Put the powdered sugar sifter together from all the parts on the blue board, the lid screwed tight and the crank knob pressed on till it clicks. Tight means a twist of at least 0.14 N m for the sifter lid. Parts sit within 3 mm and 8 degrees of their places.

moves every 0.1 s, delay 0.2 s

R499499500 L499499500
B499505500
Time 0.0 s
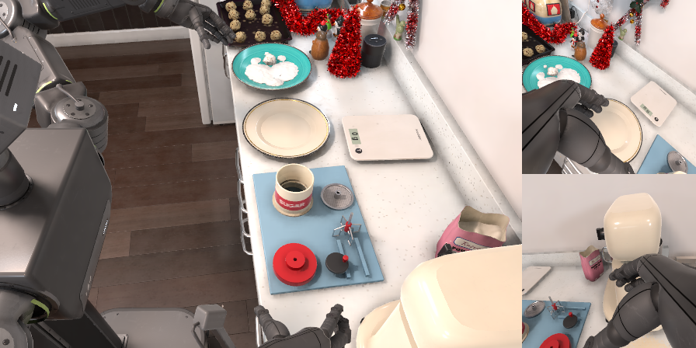C549 R513625301506565576600497495081t513490603i518589604m503589605r489590602l476588586e450644221 L480619449562557446454470416080t513510603i518411604m503411605r489410602l476412586e370613453

B496517500
B492532500
B489544500
B487551500
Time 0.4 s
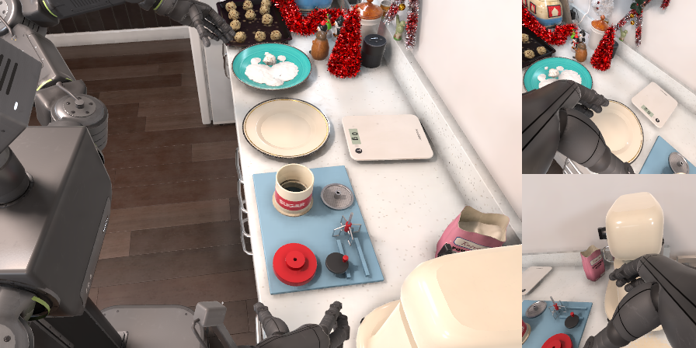C549 R512625305506565576600497495081t513490603i518589604m503589605r489590602l476588586e449644228 L479619454561558446454471416080t513510603i518411604m503411605r489410602l476412586e368613460

B488550500
B490542500
B493527500
R501502492 L501498492 B497511500
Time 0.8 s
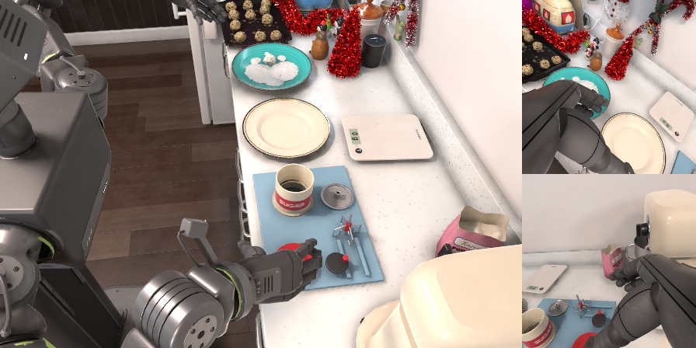C549 R506624329506566575600497495081t513490603i518589604m503589605r489590602l476588586e444644248 L473620478562557446454470416080t513510603i518411604m503411605r489410602l476412586e364613480

hold
hold
hold
hold
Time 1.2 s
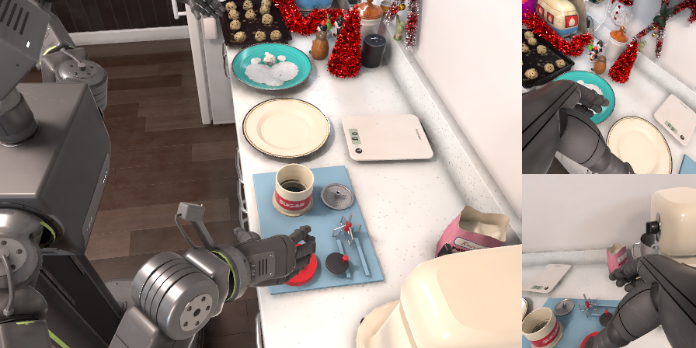C549 R506625329506565576600497495081t513490603i518589604m503589605r489590602l476588586e442644250 L472619478561557446454471416080t513510603i518411604m503411605r489410602l476412586e363613483

hold
hold
hold
hold
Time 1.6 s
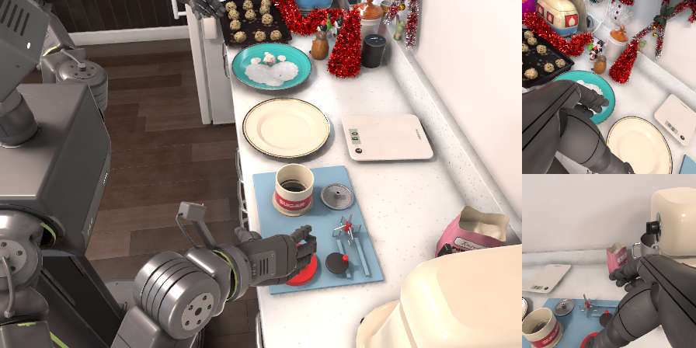C549 R506625330506565576600497495081t513490603i518589604m503589605r489590602l476588586e443644250 L472619479562557446454470416080t513510603i518411604m503411605r489410602l476412586e363613483

hold
hold
hold
Lm500501500
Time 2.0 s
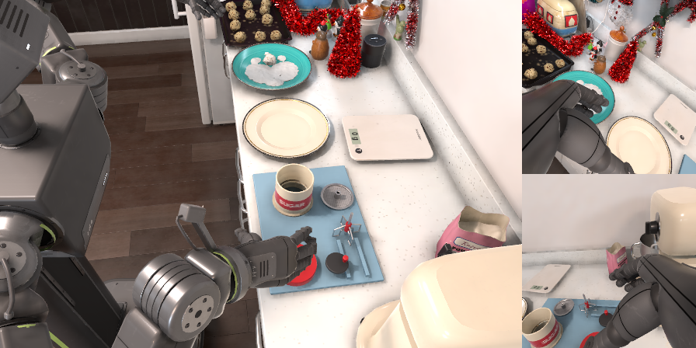C549 R506625330506565576600497495081t513490603i518589604m503589605r489590602l476588586e443644250 L472619479561557446454470416080t513510603i518411604m503411605r489410602l476412586e363613483

Li498500500m500516499r500509501l500502501
Li497500500m500537488r500536496l502520506
Li496500500m501547468r502554473l505545497
Li497500500m502535463r502543457l506551473
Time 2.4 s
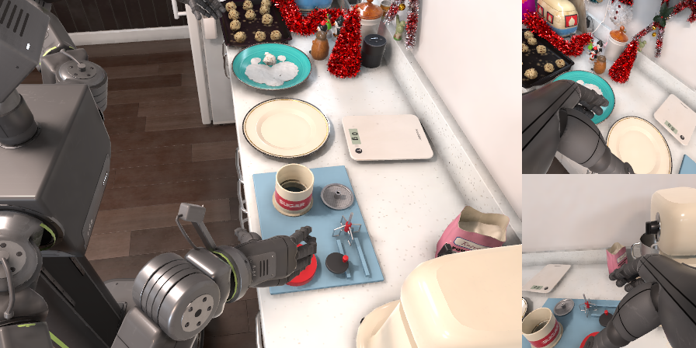C549 R506625330506565576600497495081t513490603i518589604m503589605r489590602l476588586e443644250 L472619479562557446454470416078t513510603i516411604m503429603r489424603l477418589e363613483

Lm501515474r502520462l503532461
Lm501504489r501503481l501510471
Lm500501495l500500486
Lm500500496r500499496l501499495
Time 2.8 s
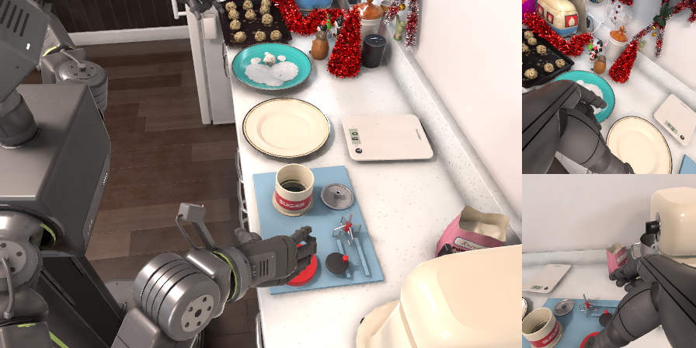C549 R506625330506565576600497495081t513490603i518589604m503589605r489590602l476588586e443644250 L472619479562557446454470416061t513511603i513411604m505463567r492467559l482468555e363613483

R496499499 L501501497t500494501i500505501
R491500498 L505504492501501500500t500489501i500511501
R481500497 L514510483503503500500t500488501i500512501
R469500495 L523516473505506500500t500488500i500513500
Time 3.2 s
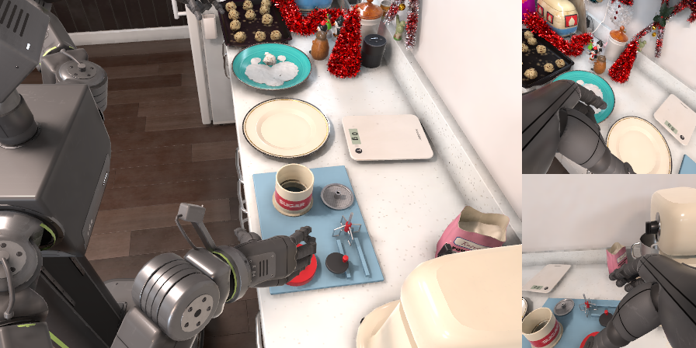C549 R505625330506565576600497495081t513490603i518589604m503589605r489590602l476588586e442643250 L473620478561558446454470416052t513505604i513417605m505463563r492466556l482467550e363613483

R460499494 L533522462509511500500t500488500i500513500
R455499493 L542528452513517501500t500488500i500511500
R458499494 L547531446517521501500t500493500i500506500m500500499
R466500496 L551532442520525501500t501482497i501516497m500500497r500500498l500500498
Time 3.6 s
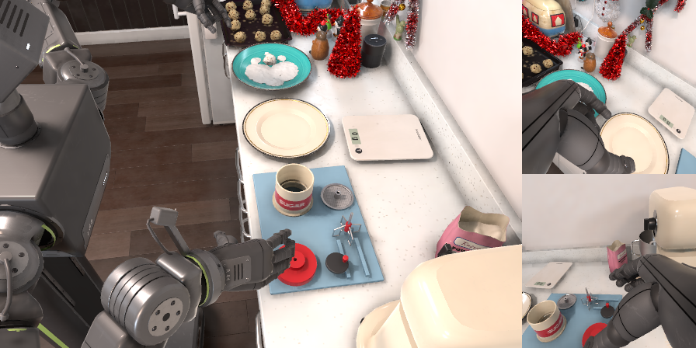C549 R497625329506565576600497495081t513490603i518589604m503590605r489590602l476588586e435641247 L480625470557561445448475418031t513492605i513432605m505463563r492466556l482467550e368610486

R478500498 L551532442522527501500t500498500i500501500m501500500r500500499l500501500
L550530444522527501500t500495499i500506499
R495500500e492494498 L549529447522527500500t499506501i499494501m500500502r500500501l500500501e622597515
L549529446522528500500e620595495
